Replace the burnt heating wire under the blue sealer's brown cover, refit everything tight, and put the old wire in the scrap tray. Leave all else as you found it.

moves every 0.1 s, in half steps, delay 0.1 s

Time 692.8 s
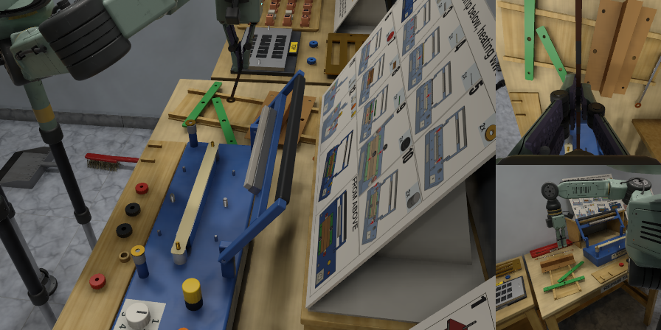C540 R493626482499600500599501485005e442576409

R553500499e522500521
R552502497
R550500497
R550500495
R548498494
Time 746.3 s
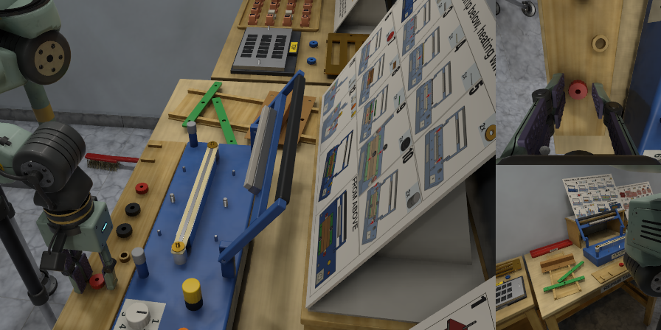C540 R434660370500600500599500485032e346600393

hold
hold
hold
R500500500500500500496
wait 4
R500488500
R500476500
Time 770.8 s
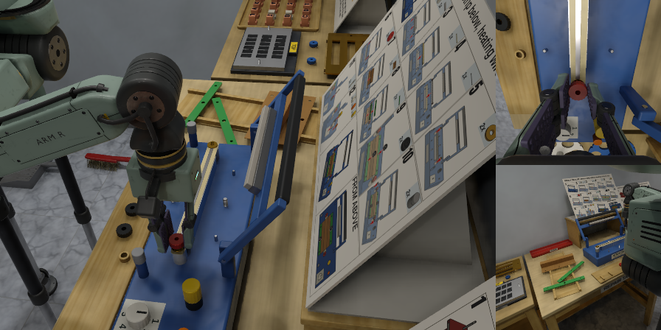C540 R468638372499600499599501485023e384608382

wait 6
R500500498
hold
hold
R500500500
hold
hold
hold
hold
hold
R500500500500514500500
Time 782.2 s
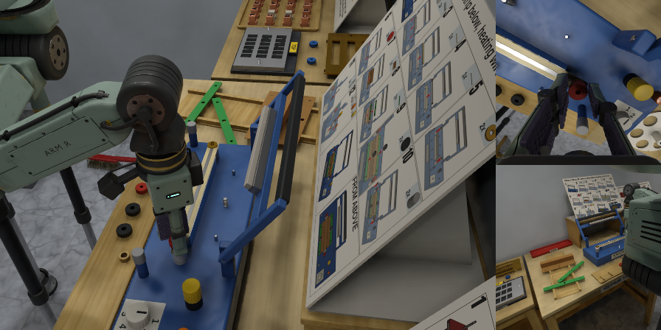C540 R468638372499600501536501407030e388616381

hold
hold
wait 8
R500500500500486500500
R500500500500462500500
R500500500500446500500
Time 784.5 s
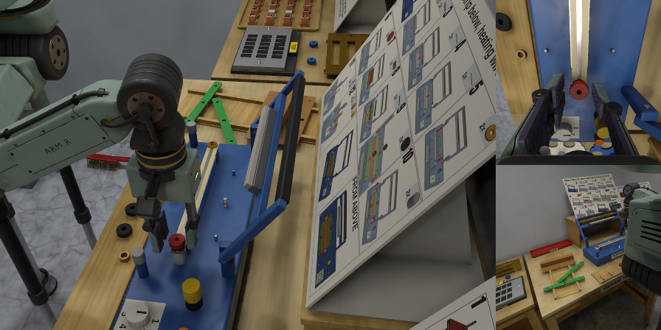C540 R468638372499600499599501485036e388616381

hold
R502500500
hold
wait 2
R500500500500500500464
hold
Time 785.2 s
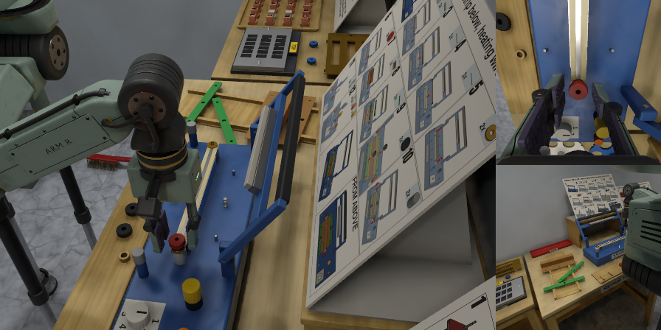C540 R468638372499600499599501484036e388616381

hold
hold
hold
hold
hold
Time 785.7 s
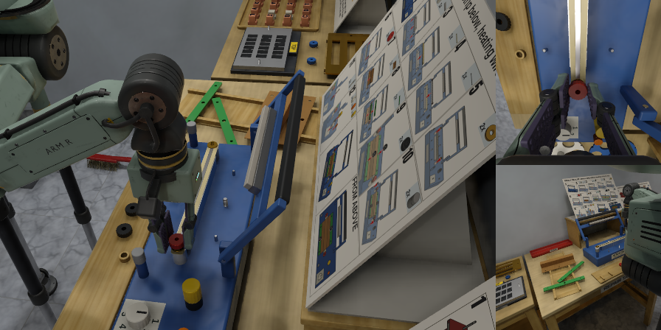C540 R468638372499600499599501485023e388616381

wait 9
R500500500
hold
hold
hold
hold
hold
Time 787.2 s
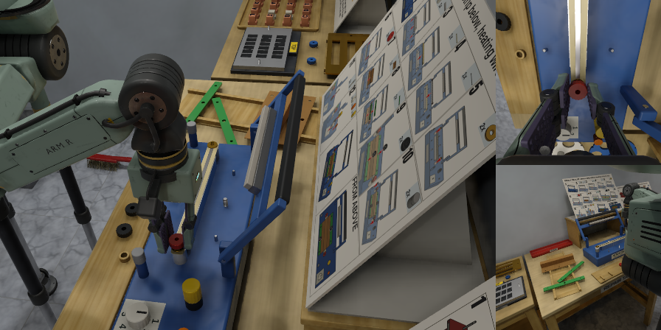C540 R468638372498600499599502485022e388615381

hold
R500500500500514500500
R500500500500538500500
R500500500500556500500
R500500500500562500500
R500500500500560500500
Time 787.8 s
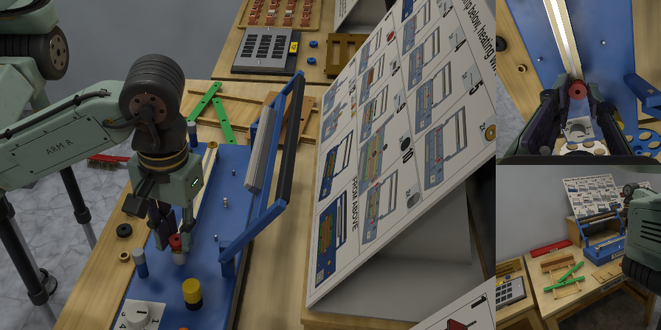C540 R468638372498600500589502455022e388615381

R500500500500560500500
R500500500500560500500
R500500500500562500500
R500500500500562500500
R500500500500546500500
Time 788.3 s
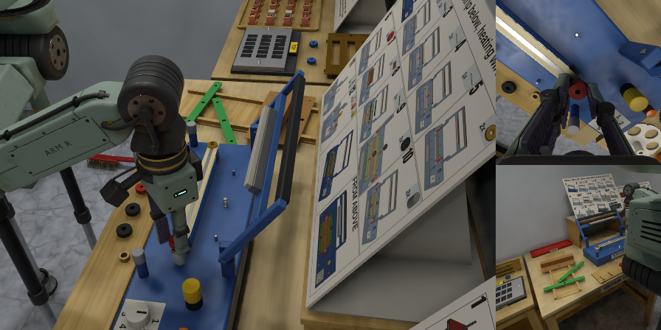C540 R468638372498600501550502413022e388615381

R500500500498522500500
hold
hold
R500500500500500500515
R500500500500500500513
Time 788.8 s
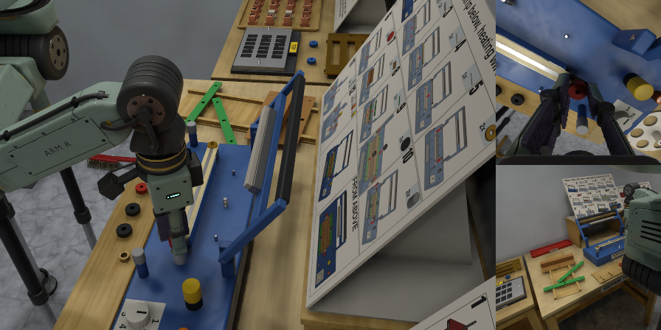C540 R468639372499600501536502407022e388616381

hold
hold
hold
hold
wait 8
R500500500500486500500
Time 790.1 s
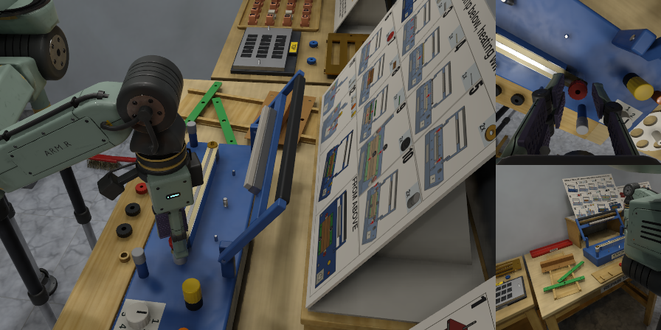C540 R468639372499600501536502407036e388616381

R500500500500462500500
R500500500500446500500
R500500502500440500500
R500500502500438500500
R500500500500438500500
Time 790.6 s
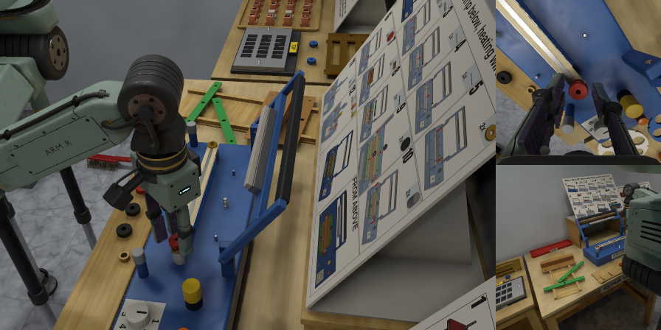C540 R468638372498600500571502429036e388615381

R500500500500438500500
R500500500500440500500
R500500500500440500500
R500500500500440500500
R500500500500438500500
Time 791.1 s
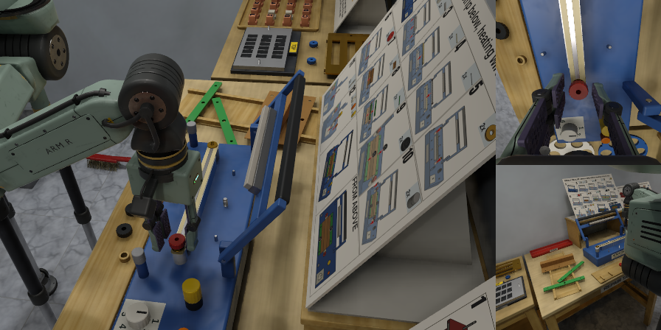C540 R468638372498600499598502480035e388615381

R500500500500440500500
R498500500500438500500
R498500500500438500500
R500500500500440500500
R502500500500440500500
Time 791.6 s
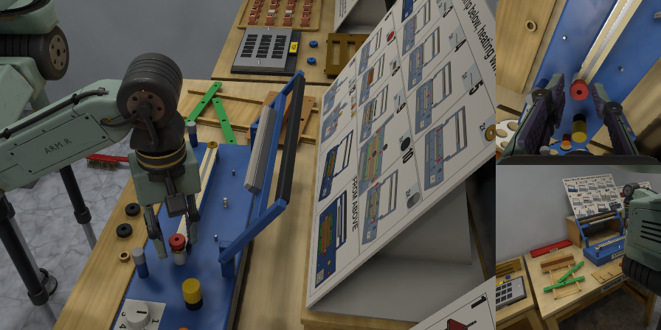C540 R468638372499600499593502538035e387616381

R500500500500440500500
R500500500500440500500
R500500500500452500500
R500500500500478500500
hold
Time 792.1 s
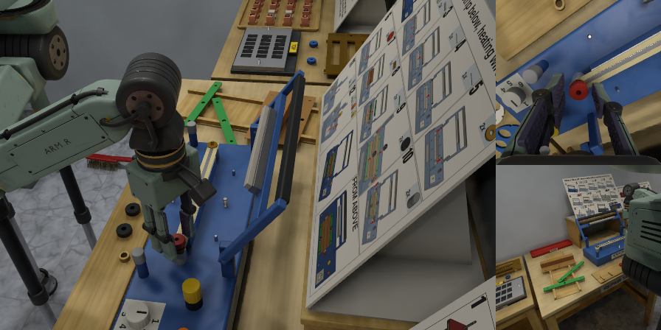C540 R468639372500600498563502578035e387616381

hold
hold
R502500500
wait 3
R500500500500500500464
hold
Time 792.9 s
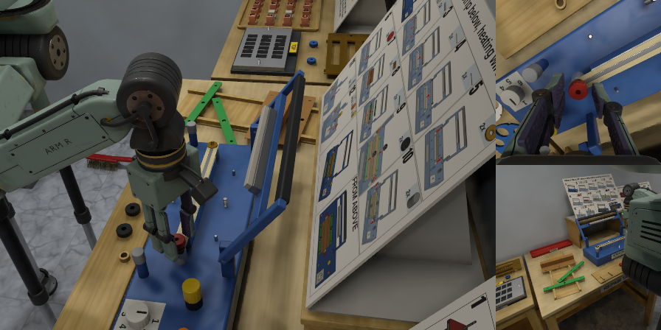C540 R468639372500600498563502578036e388617381

hold
hold
hold
hold
hold
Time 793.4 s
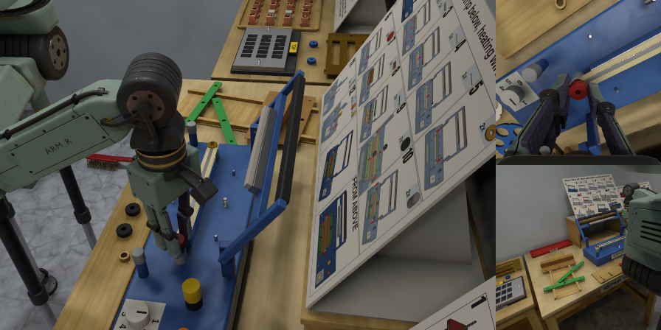C540 R468639372500600498563502578023e388617381

hold
hold
hold
hold
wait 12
R498500498500516500500
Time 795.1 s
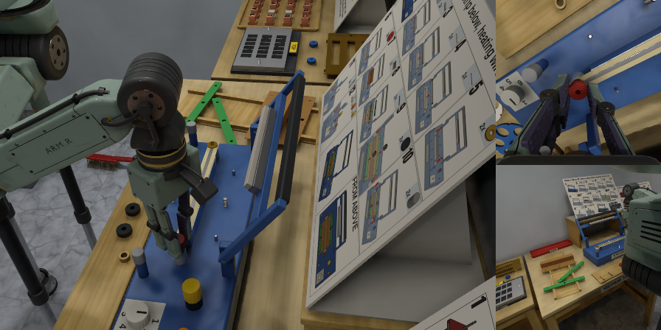C540 R468639372499600498563502578022e388616381

R498500498500546500500
R500500498500568500500
R500500500500574500500
R500500500500574500500
R500500500500574500500
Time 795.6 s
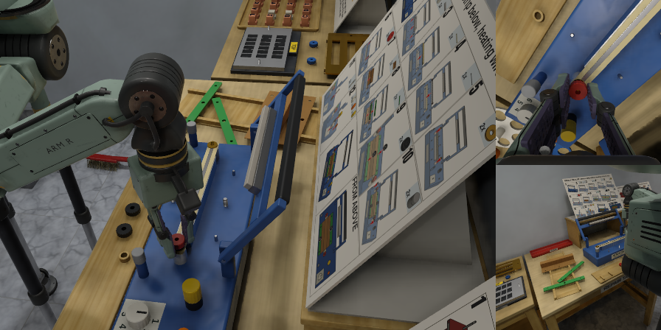C540 R468639372499600498590502544022e388616381

R500500500500572500500
R500500500500574500500
R500500500500574500500
R500500500500572500500
R500500500500572500500
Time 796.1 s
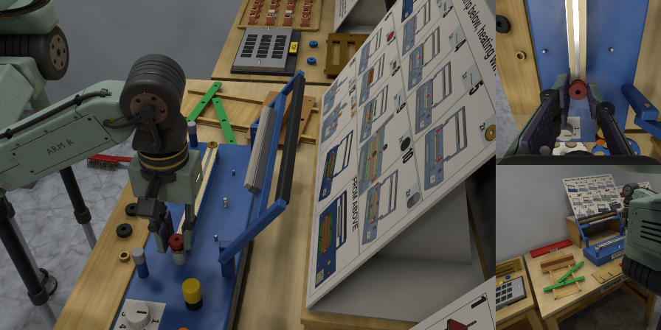C540 R468639372498600500597502475022e388615381

R500500500500572500500
R500500500498574500500
R500500500498574500500
R500500500500572500500
R500500500500556498500
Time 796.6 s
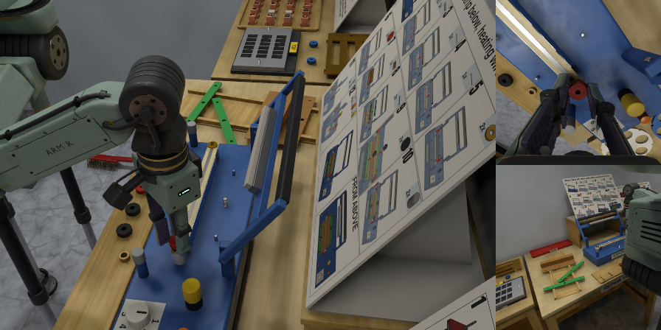C540 R468639372498600501558502419022e388615381

R500500500500528500500
hold
R500500500500500500500
hold
R500500500500500500515
R500500500500500500513
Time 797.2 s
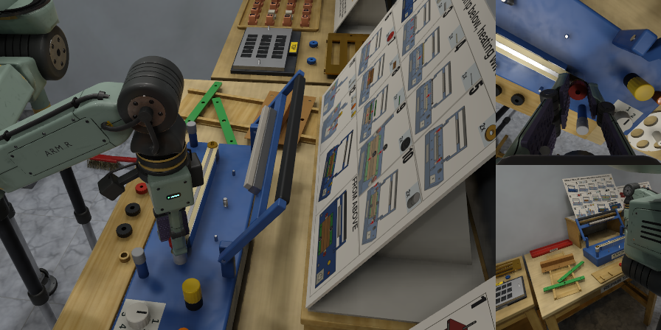C540 R468639372498600501536502407022e388615381

hold
hold
hold
hold
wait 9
R500500500498500500500e494490499
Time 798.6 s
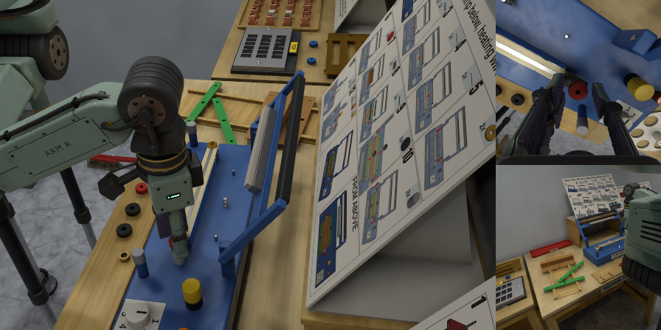C540 R468639372498600501536502407036e388615381

hold
R500498500498500498500e492488500
hold
Re492488500
hold
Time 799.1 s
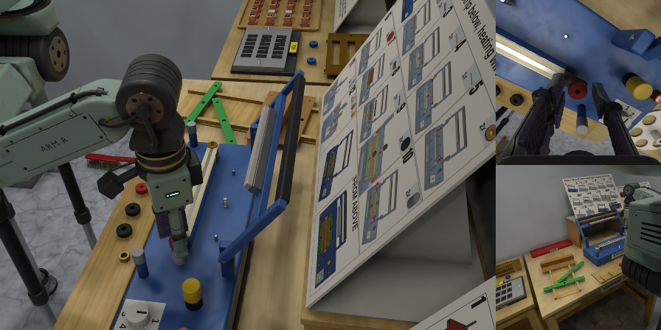C540 R468638372499600500536500407036e386613381

hold
hold
hold
R500500500500496500500
R500500500500474500500
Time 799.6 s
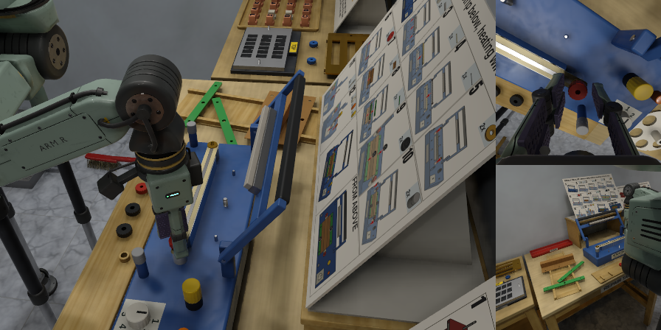C540 R468639372499600500536500407036e386612381

R500500500500452500500
R500500500500442500500
R500500500500438500500
R500500500500440500500
R500500502500438500500
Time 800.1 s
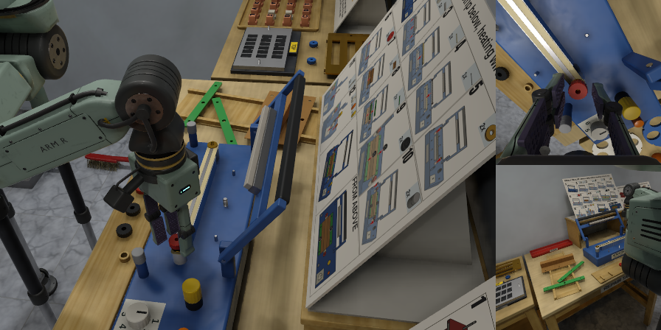C540 R468639372499600500575500434036e386613381

R502500502500438500500
R502500500500440500500
R500500500500444500500
R498500500500464500500
hold
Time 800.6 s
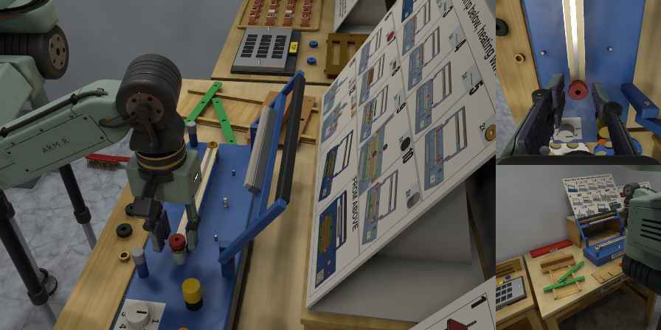C540 R468639372500600500598500482036e387614381

hold
hold
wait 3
R500500500500500500464
hold
hold
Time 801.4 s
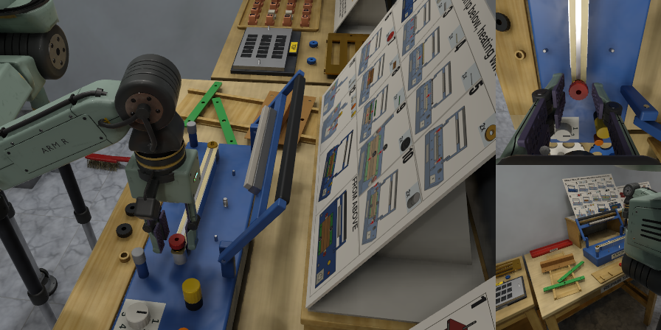C540 R468639372500600500599500484033e386614381

hold
hold
hold
R500500500
hold
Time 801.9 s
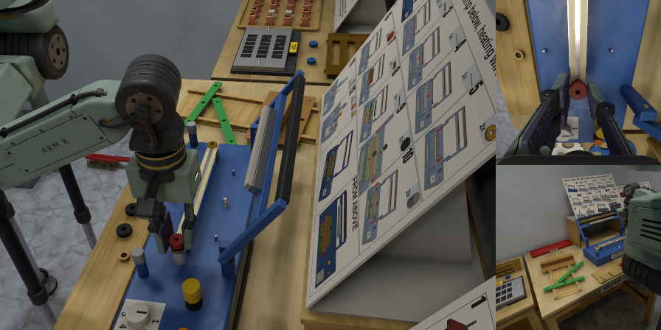C540 R468639372500600500599500484023e386614381

hold
hold
hold
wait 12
R500500500500514500500
R500500500500538500500
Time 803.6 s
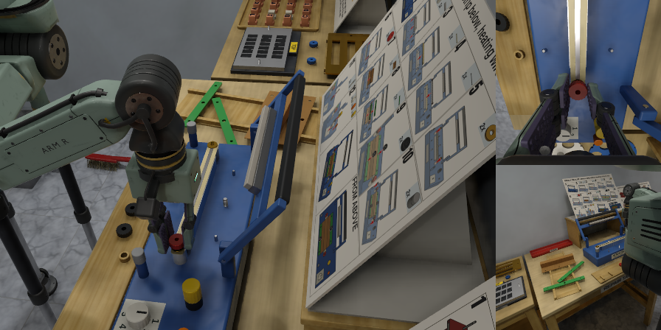C540 R468639372500600500599500483022e386615381

R500500500500556500500
R500500500500562500500
R500500500500560500500
R500500500500560500500
R500500500500562500500
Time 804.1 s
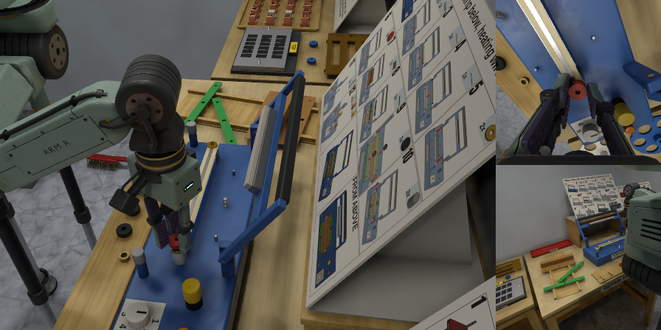C540 R468639372500600500577500436022e387616381

R500500500500562500500
R500500500500560500500
R500500500500546500500
R500500500500524500500
hold
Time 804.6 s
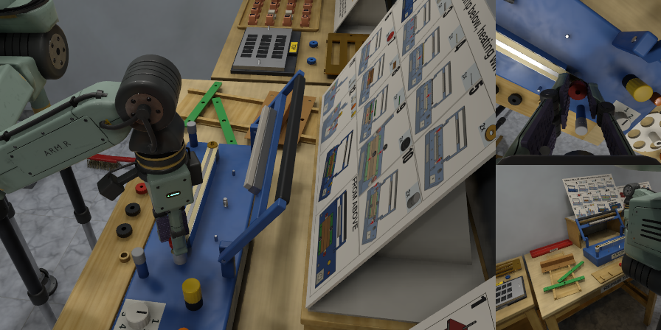C540 R468639372500600500536500407022e388617381

hold
R500500500500500500514
hold
hold
hold
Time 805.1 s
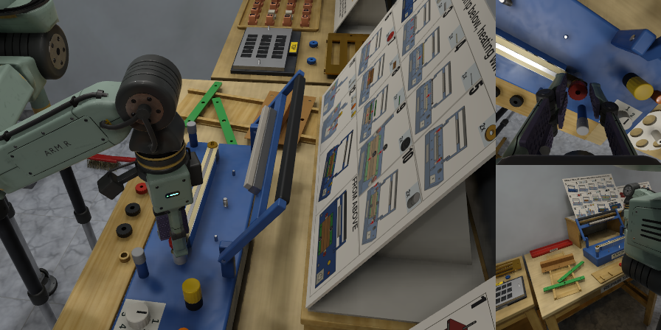C540 R468639372500600500535500406033e388617381

hold
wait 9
R500500500500486500500
R500500500500462500500
R500500500500444500500
R500500500500440500500
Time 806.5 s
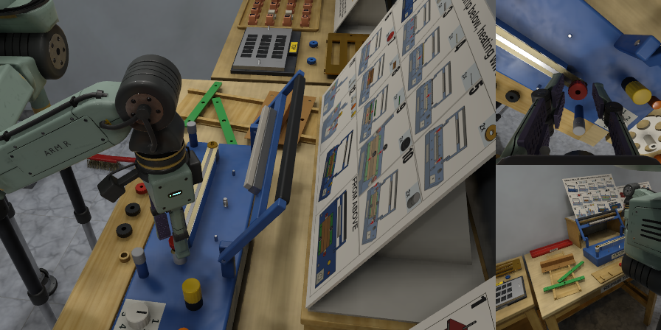C540 R468639372500600500548500412036e388617381

R500500500500438500500
R500500502500438500500
R500500502500440500500
R500500500500440500500
R500500498500440500500
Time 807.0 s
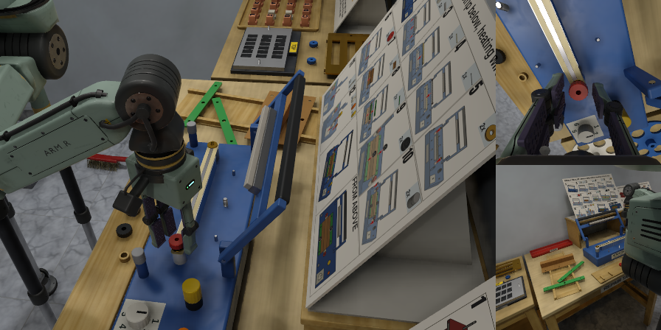C540 R468639372500600500588500453036e387617381

R500500500500440500500
R500500500500440500500
R500500500500438500500
R500500500500438500500
R500500500500440500500
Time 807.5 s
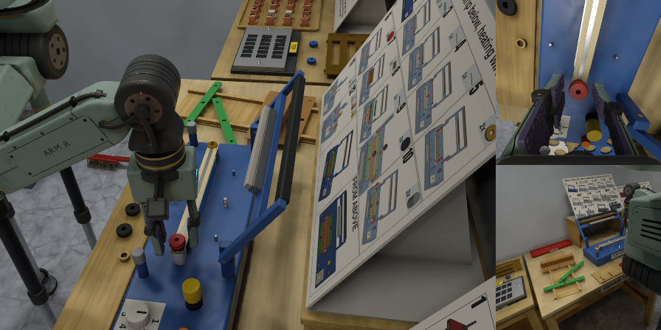C540 R468639372500600500600500509036e387617381

R500500500500440500500
R500500500500440500500
R500500500500438500500
R500500502500440502500
R500500500500454502500
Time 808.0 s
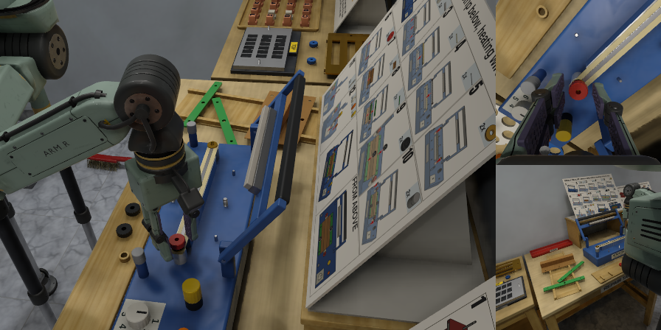C540 R468639372500600500578500562036e387617381

R500500500500478500500
hold
hold
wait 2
R500500498
hold
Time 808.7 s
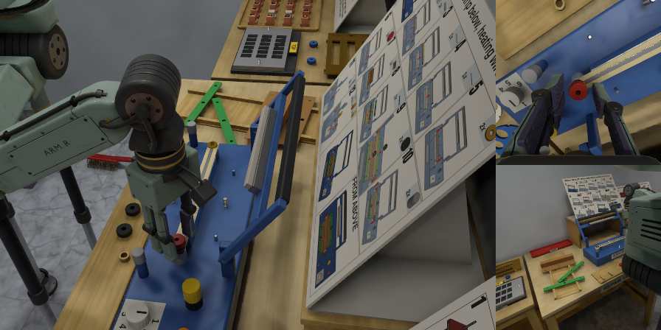C540 R468639372500600500563501577036e387617381

R500500500
hold
hold
R500500500500500500463
hold
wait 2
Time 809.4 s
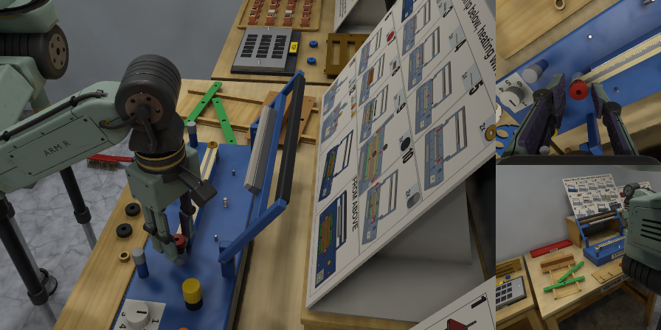C540 R468639372500600499563501577031e387617381

hold
hold
hold
hold
hold
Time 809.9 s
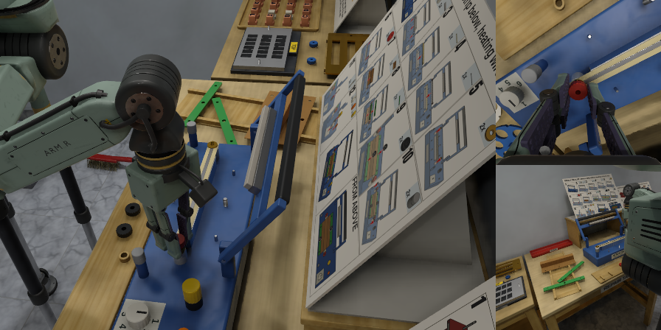C540 R468639372500600500563500577023e387617381

hold
hold
hold
hold
hold
hold
R500500500
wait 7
R500500500500516500500
R500500500500546500500
R500500500500568500500
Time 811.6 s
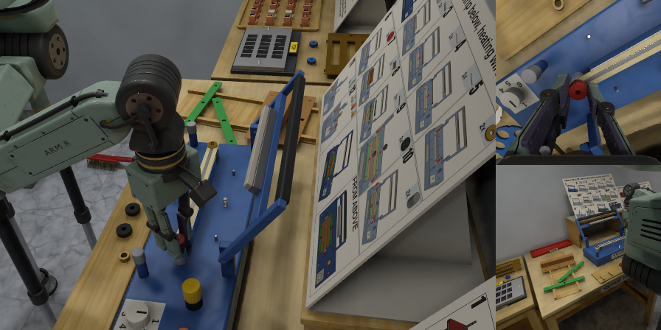C540 R468639372500600499567501574022e387617381

R500500500500572500500
R500500500500572500500
R500500500500572500500
R500500500500572500500
R500500500500574500500
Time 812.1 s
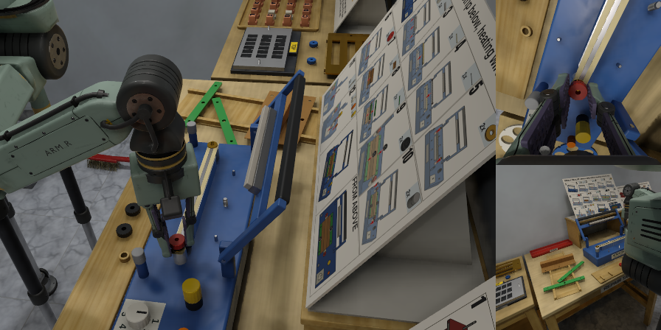C540 R468639372499600500598501517022e388616381

R500500500500574500500
R500500500498572500500
R500500500498572500500
R500500500500574498500
R500500500500574498500
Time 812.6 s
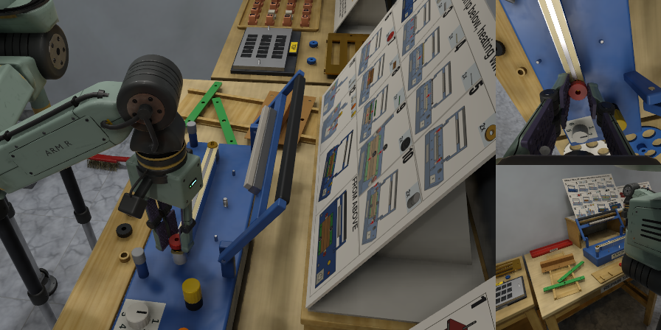C540 R468639372499600500587501450022e388616381

R500500500498572500500
R500500500498574500500
R500500500500558500500
R500500500500526500500
hold
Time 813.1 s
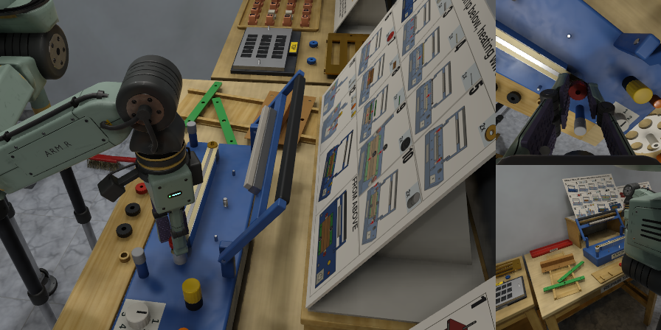C540 R468639372499600500538500407022e388617381

hold
R500500500500500500514e492490500
R500500500500500500513
hold
hold
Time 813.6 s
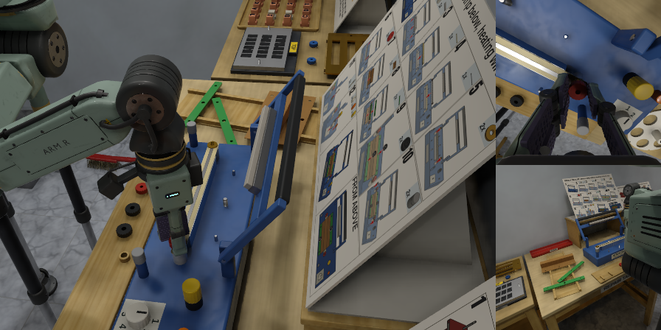C540 R468639372499600500535500406026e387615381

hold
hold
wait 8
R500500500500500500464
hold
hold
